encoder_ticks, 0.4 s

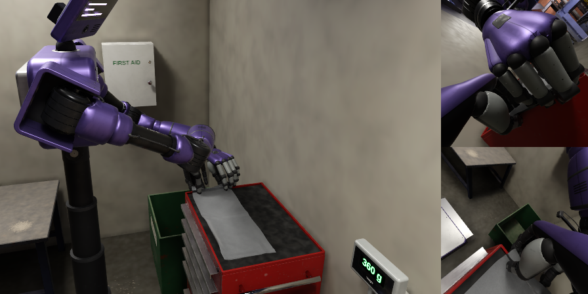R joints 61 -10 -89 63 66 -66 -32, 597 237 78, 15 -32 -93, -22 91 -35, 14, tips 27 64 217, 37 105 219, 7 104 219, -22 101 213, -48 104 191. L joints 34 38 -49 68 128 -52 -101, 760 241 73, 20 -51 -84, -14 83 -53, 20, tips 27 -61 217, 37 -106 219, 7 -107 219, -22 -103 213, -48 -106 191. Torso joints 794. Camera 160 -1558 1049, 28 89 -36, 95 -30 1
2741,1930,1033,2766,2803,1292,1684,14,27,64,217,37,105,219,7,104,219,-22,101,213,-48,104,191,2431,2483,1486,2821,3507,1452,895,20,27,-61,217,37,-106,219,7,-107,219,-22,-103,213,-48,-106,191,794

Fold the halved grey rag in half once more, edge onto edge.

2748,1916,1025,2754,2799,1276,1687,17,27,61,217,37,104,219,7,105,219,-22,103,213,-48,106,191,2422,2476,1504,2807,3526,1433,873,22,26,-58,217,37,-107,219,7,-107,219,-22,-105,213,-48,-108,191,794
